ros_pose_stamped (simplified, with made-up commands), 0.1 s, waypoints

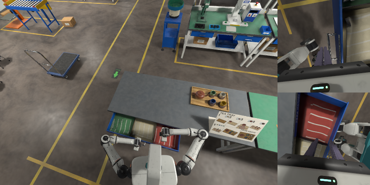R 334 -133 874, 1 5 -100, -98 19 0, 50. L 284 137 730, 0 0 -100, 94 -33 0, 4. Base. Camera 70 21 2284, 52 4 -85, -5 -100 -8
right_pose: {position: {x: 0.3343, y: -0.1327, z: 0.8740}, orientation: {x: -0.638, y: 0.770, z: 0.016, w: 0.019}}
right_gripper: {position: 0.0495}
left_pose: {position: {x: 0.2843, y: 0.1373, z: 0.7305}, orientation: {x: -0.815, y: -0.579, z: 0.001, w: 0.001}}
left_gripper: {position: 0.0040}
base: {forward: 0.0000, left: 0.0000, turn_left: 0.000}

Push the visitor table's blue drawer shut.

right_pose: {position: {x: 0.3347, y: -0.1321, z: 0.8729}, orientation: {x: -0.636, y: 0.772, z: 0.013, w: 0.020}}
left_pose: {position: {x: 0.2842, y: 0.1373, z: 0.7165}, orientation: {x: -0.815, y: -0.579, z: 0.002, w: 0.001}}
left_gripper: {position: 0.0070}
base: {forward: 0.0001, left: -0.0001, turn_left: 0.000}
